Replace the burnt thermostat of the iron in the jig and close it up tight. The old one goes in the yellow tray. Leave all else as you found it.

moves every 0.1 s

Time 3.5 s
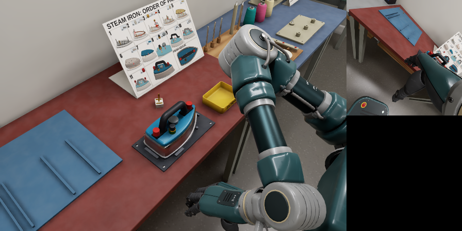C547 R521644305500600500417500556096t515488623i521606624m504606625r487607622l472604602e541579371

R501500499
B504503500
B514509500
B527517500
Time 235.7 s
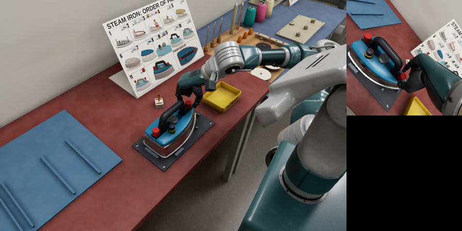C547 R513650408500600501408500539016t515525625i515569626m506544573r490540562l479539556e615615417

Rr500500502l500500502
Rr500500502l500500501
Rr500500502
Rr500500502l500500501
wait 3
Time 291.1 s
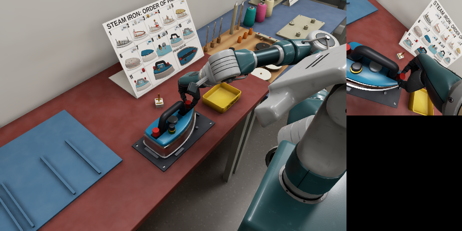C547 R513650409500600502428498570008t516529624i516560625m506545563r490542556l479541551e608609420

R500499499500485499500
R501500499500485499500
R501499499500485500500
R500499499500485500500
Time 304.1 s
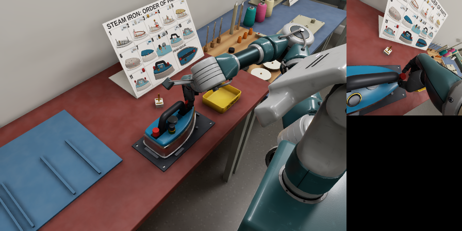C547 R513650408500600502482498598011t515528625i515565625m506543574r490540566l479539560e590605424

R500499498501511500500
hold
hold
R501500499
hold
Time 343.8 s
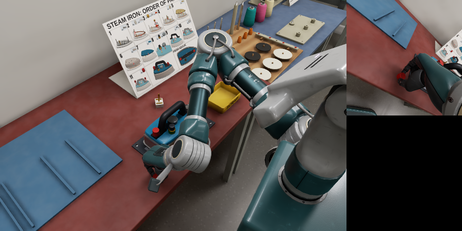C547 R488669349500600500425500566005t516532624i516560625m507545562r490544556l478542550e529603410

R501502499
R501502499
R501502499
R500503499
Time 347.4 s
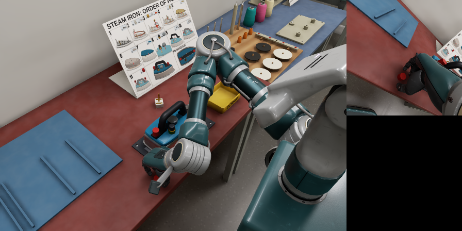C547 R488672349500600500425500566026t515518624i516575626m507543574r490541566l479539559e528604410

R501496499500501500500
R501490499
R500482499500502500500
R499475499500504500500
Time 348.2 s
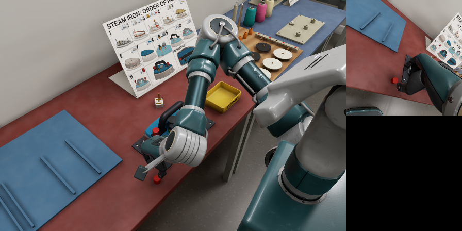C547 R487658350500600500441500581026t515518624i516575626m507543574r490541566l479539559e529588405

R497488502501518499500e497473483
R496489502501519500500e496481485
R496489502500519500500e498479484
R496489502500518500500e499477483
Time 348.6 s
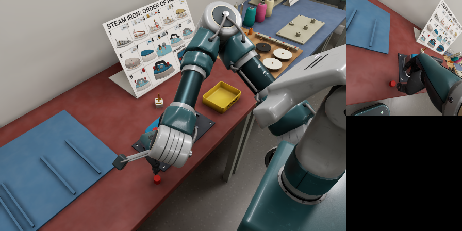C547 R485653351500600500466500594026t515518624i516575626m507543574r490541566l479539559e527577397

R496489501500518500500e500477481
R497490501500519500500
R497490501500519500500
R496490502500518500500
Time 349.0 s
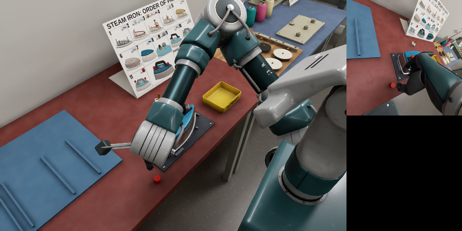C547 R484648352500600500494500600026t515518624i516575626m507543574r490541566l479539559e527571391

R496489502501518500500
R497488502501518500500e497494491
R497489501500518500500
R497490501500519500500
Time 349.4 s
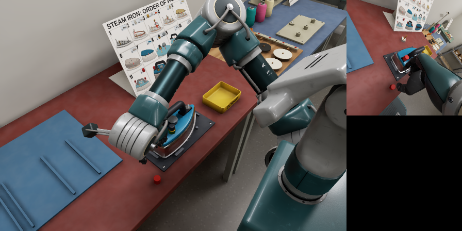C547 R482643354500600500521500598026t515518624i516575626m507543574r490541566l479539559e525569388

R497491502500519499500e499492490
R497491503500518500500e502487486
R498492503500518500500
R499492504500518500500
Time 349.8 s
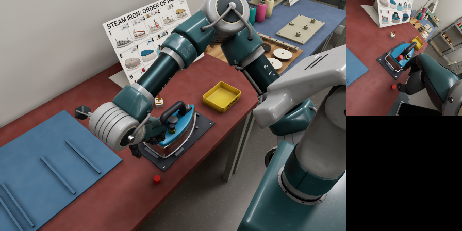C547 R481640355500600500547500588026t515518624i516575626m507543574r490541566l479539559e526565384

R499494504500519500500
R499494504500519500500
R500494503500518500500e499499498
R500495504500518500500
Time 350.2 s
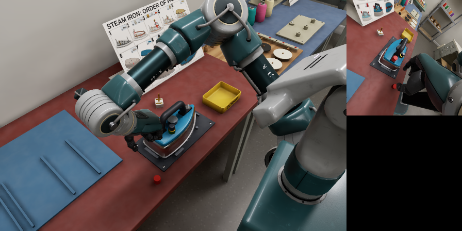C547 R480637358500600500570500571026t515518624i516575626m507543574r490541566l479539559e525565383

R501496505501518500500
R501496506500519500500
R501496506500519500500
R501496506500518500500
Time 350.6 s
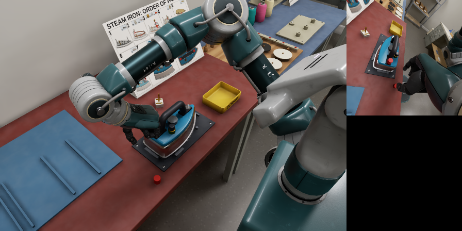C547 R480635361500600500587500549026t515518624i516575626m507543574r490541566l479539559e526565385

R502497506500518500500
R503498506500518500500
R503498506500519500500
R503499506500519499500
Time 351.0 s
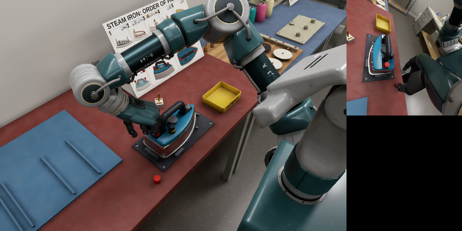C547 R481634364500600500597500523026t515518624i516575626m507543574r490541566l479539559e527566387

R502499507500518500500
R502499507500518500500
R503498507500518500500
R503499507500519500500
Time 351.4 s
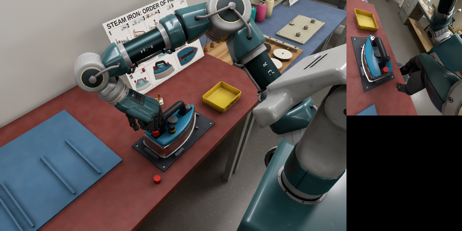C547 R482634367500600500600500495026t515518624i516575626m507543574r490541566l479539559e530567391

R503499507500519500500
R503499507500518500500
R503499507500518500500
R503500507500518500500
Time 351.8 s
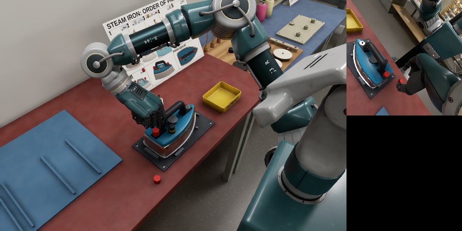C547 R483634371500600500595500467026t515518624i516575626m507543574r490541566l479539559e534568395

R503500507500518500500
R504501507500519500500
R504502507500519500500
R504504507500518500500e513507514
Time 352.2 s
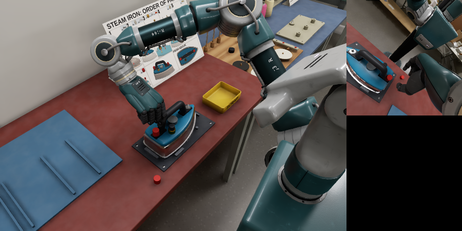C547 R485634375500600500582500442026t515518624i516575626m507543574r490541566l479539559e539568399

R504507507500517500500
R505509506500515500500e512512516
R505509503501511500500e510513515
R503507502501507500500
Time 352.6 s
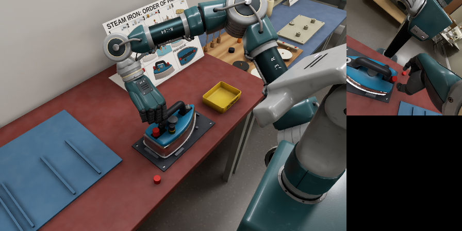C547 R487638378500600500567500426026t515518624i516575626m507543574r490541566l479539559e544573405

R501503500500504500500e504507507
R501501499
hold
hold
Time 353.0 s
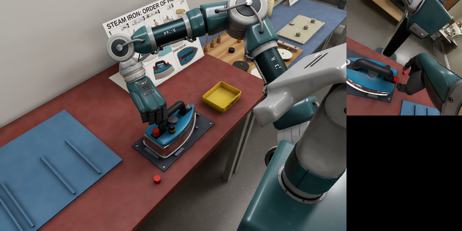C547 R487639378500600500564500423026t515518624i516575626m507543574r490541566l479539559e545574407

hold
R500501499
R500502499
R500504499
R500505498
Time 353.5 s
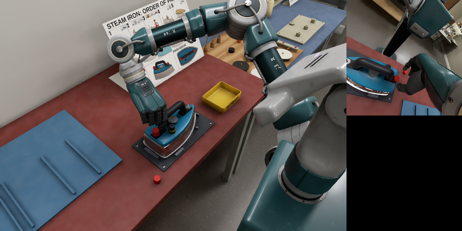C547 R487640378500600500564500423026t515518624i516575626m507543574r490541566l479539559e545575407

R500506498
R500506498
R501505499
R501505499500501501500
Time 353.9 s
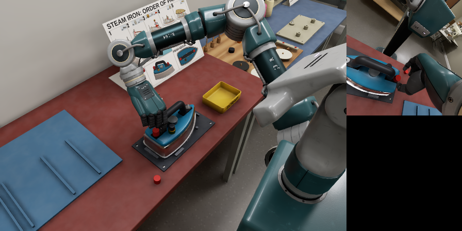C547 R487643378500600500564500423026t515518624i516575626m507543574r490541566l479539559e544576408

R500505498
R500505498
R500505498
R501505499
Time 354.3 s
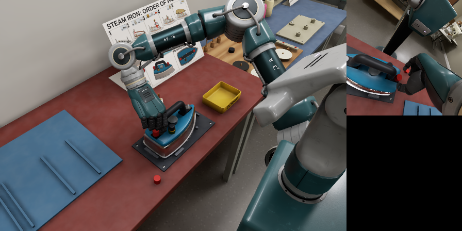C547 R487646378500600500564500423026t515518624i516575626m507543574r490541566l479539559e544577408

R501505499
R501505499
R500505499e499508503
R500505498
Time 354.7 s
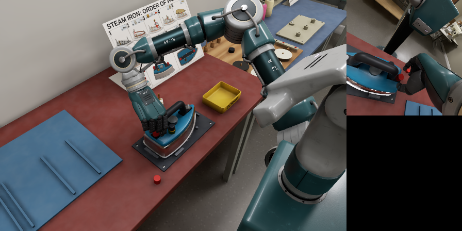C547 R487648378500600500564500423026t515518624i516575626m507543574r490541566l479539559e544579409

R500505499e499508504
R501505498
R501505498
R500504498
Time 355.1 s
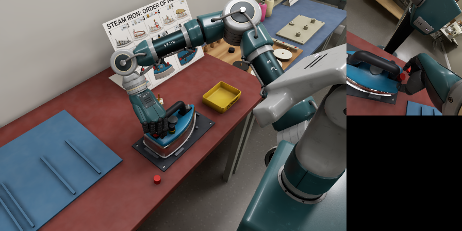C547 R487650378500600500564500423026t515518624i516575626m507543574r490541566l479539559e544581410

R500502499
hold
hold
hold
R499500499
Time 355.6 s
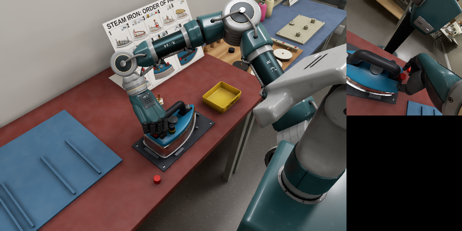C547 R487651378500600500564500423026t515518624i516575626m507543574r490541566l479539559e544581410

R498501499
R499501499
hold
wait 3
R501500498
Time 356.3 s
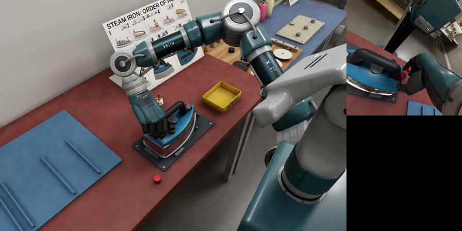C547 R487651378500600500564500423026t515518624i516575626m507543574r490541566l479539559e543581410

hold
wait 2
Rt500505500i500495500
hold
Ri500494500
